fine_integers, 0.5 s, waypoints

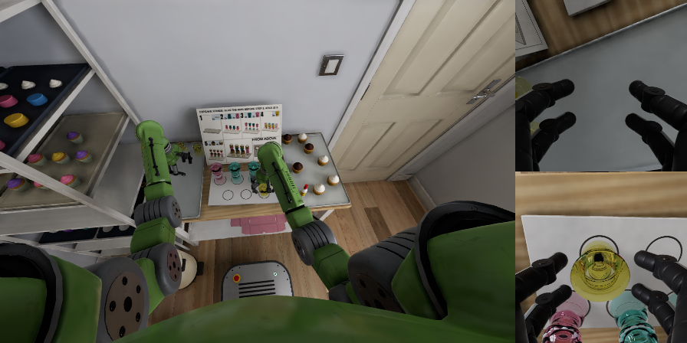R 479 -74 74, 0 5 -100, 0 100 5, 63, tips 19 -39 146, 18 39 146, -18 39 146, -18 -39 147. L 607 307 113, 9 -11 -99, -92 37 -12, 51, tips 19 34 146, 18 -34 147, -18 -34 146, -18 34 146. Base. Camera 104 -6 796, 54 -5 -84, -9 -100 0
47900,-7430,7354,2,-31385,-750,6250,1862,-3904,14635,1842,3947,14636,-1842,3911,14627,-1842,-3926,14670,60654,30654,11252,-17389,25906,-2156,5131,1888,3377,14637,1842,-3354,14660,-1842,-3361,14635,-1842,3380,14615,0,0,0

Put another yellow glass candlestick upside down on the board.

48613,-7257,18943,-3705,-28377,-4223,6223,1862,-3942,14611,1842,3918,14637,-1842,3895,14632,-1842,-3894,14669,60666,30678,11242,-17390,25907,-2155,5185,1888,3399,14640,1842,-3354,14632,-1842,-3393,14639,-1842,3412,14620,6,-1,0
